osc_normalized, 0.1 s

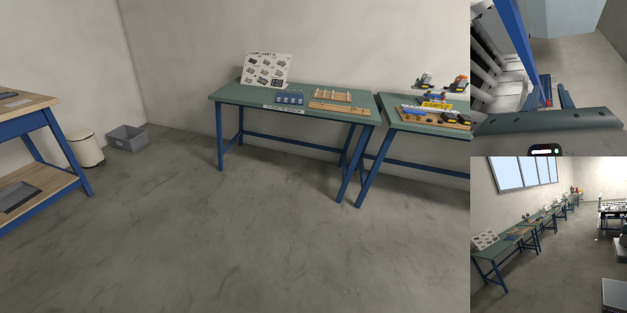R -506 93 149, -77 64 0, 0 0 100, 36. Base. Camera 201 -458 569, 78 28 -57, 34 -94 0

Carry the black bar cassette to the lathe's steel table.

[0.020, -0.011, 0.118, 0.000, 0.000, 0.000, 0.35, 0.000, 0.000, 0.000]
